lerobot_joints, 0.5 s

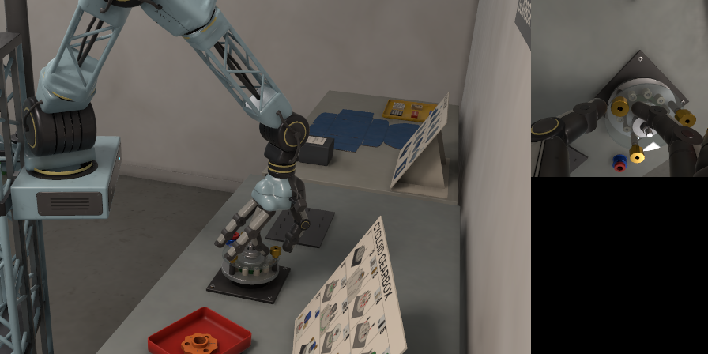R joints 63 38 53 125 -49 42 -172, 550 -170 105, 0 0 -100, -95 -30 1, 33, tips 0 -29 175, 30 125 157, 0 27 178, -30 125 156. Torso joints 543. Camera 334 -1448 792, 13 92 -37, 99 -12 5
{"j1.pos": 62.6, "j2.pos": 38.1, "j3.pos": 53.5, "j4.pos": 124.9, "j5.pos": -49.0, "j6.pos": 41.6, "j7.pos": -172.5, "grip.pos": 22, "thumb_x.pos": 0.0, "thumb_y.pos": -29.3, "thumb_z.pos": 175.3, "index_x.pos": 30.3, "index_y.pos": 124.6, "index_z.pos": 157.1, "middle_x.pos": 0.0, "middle_y.pos": 26.7, "middle_z.pos": 177.7, "ring_x.pos": -30.3, "ring_y.pos": 124.9, "ring_z.pos": 156.5, "t1.pos": 542.9}

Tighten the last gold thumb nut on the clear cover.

{"j1.pos": 62.7, "j2.pos": 38.2, "j3.pos": 53.4, "j4.pos": 124.9, "j5.pos": -48.9, "j6.pos": 41.6, "j7.pos": -172.6, "grip.pos": 12, "thumb_x.pos": 0.0, "thumb_y.pos": -20.3, "thumb_z.pos": 175.3, "index_x.pos": 30.3, "index_y.pos": 126.6, "index_z.pos": 155.1, "middle_x.pos": 0.0, "middle_y.pos": 21.7, "middle_z.pos": 178.7, "ring_x.pos": -30.3, "ring_y.pos": 125.4, "ring_z.pos": 156.0, "t1.pos": 542.8}
